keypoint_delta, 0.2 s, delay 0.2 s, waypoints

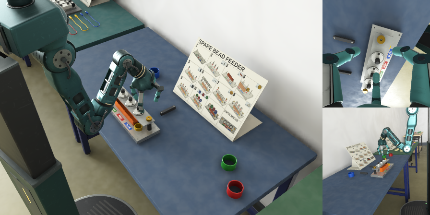R -83 924 1015, 0 100 0, -94 0 -33, 81, tips 0 -48 152, 42 24 152, -42 24 152. Base. Camera 1078, -1 69 73, 100 1 0

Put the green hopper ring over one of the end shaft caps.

R580510451509500483491500513t500499499i501500500m499500500 B500500500
